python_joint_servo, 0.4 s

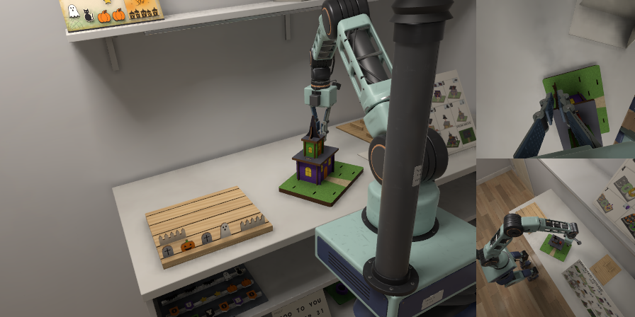R joints 11 43 -14 80 12 59 35, 574 -198 121, -1 1 -100, -89 -46 0, 12. Torso joints 388. Base. Camera -417 529 650, 83 -34 -44, -42 -90 -10
arm.servo_j([0.192, 0.749, -0.251, 1.393, 0.203, 1.034, 0.615])
arm.gripper.move(0.012)
torso.move(0.388)
base.move(0.000, 0.000, 0.000)

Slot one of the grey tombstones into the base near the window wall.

arm.servo_j([0.187, 0.714, -0.258, 1.373, 0.195, 1.088, 0.626])
